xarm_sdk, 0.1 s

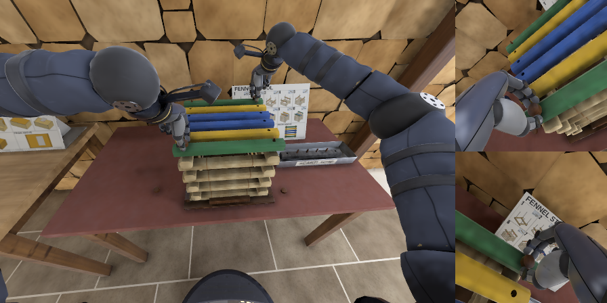R 703 -120 301, 0 0 -100, 100 7 0, 20, tips 15 29 125, 24 64 125, 6 63 126, -10 40 66, -21 39 60. L 436 112 302, 0 0 -100, -100 -7 0, 18, tips 15 -30 125, 24 -63 126, 6 -63 126, -10 -41 66, -21 -39 60. Base. Head -1 45. Camera 131 -1 569, 71 -1 -71, -2 -100 0
right.set_servo_cartesian([702.7, -120.0, 301.3, 179.9, -0.2, 93.9])
right.set_gripper_position(175)
right.move_thumb(14.8, 28.7, 124.5)
right.move_index(24.0, 64.3, 125.2)
right.move_middle(6.5, 62.8, 125.6)
right.move_ring(-9.7, 39.9, 66.0)
right.move_little(-21.0, 38.7, 59.9)
left.set_servo_cartesian([436.3, 112.2, 301.8, -179.9, 0.0, -86.2])
left.set_gripper_position(163)
left.move_thumb(15.2, -29.6, 125.0)
left.move_index(23.7, -62.9, 125.7)
left.move_middle(5.9, -63.1, 126.1)
left.move_ring(-9.7, -40.5, 66.0)
left.move_little(-20.9, -39.1, 59.9)
base.move(0.0, 0.0, 0.0)
head.move(-0.9, 45.1)

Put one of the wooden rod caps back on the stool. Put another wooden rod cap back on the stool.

right.set_servo_cartesian([702.9, -119.8, 301.2, 179.9, -0.2, 93.9])
right.set_gripper_position(159)
right.move_thumb(14.9, 27.6, 124.4)
right.move_index(24.0, 60.3, 125.2)
right.move_middle(6.5, 60.3, 125.1)
right.move_ring(-9.8, 40.1, 65.4)
right.move_little(-20.8, 38.6, 59.9)
left.set_servo_cartesian([436.2, 112.2, 301.7, -179.9, 0.0, -86.2])
left.set_gripper_position(24)
left.move_thumb(15.2, -31.6, 124.3)
left.move_index(23.6, -58.3, 125.6)
left.move_middle(6.0, -61.1, 125.1)
left.move_ring(-9.8, -40.6, 65.8)
left.move_little(-20.7, -39.1, 60.0)
